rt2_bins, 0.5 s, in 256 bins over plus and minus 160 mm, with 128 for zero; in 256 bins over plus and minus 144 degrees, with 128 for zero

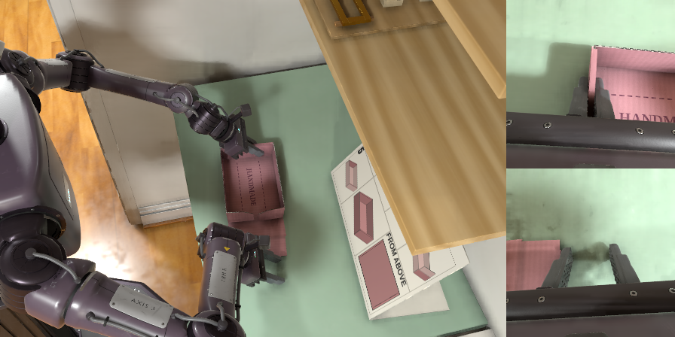R 520 -182 18, 66 -18 -73, -26 -97 0, 46. L 609 166 26, 65 -17 -74, -25 -97 0, 6. Base. Camera 260 -675 1215, 21 54 -81, 93 -36 1

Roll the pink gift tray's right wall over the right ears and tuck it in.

0 130 137 132 128 128 128 147 128 128 128 128 128 128 243 128 128 128
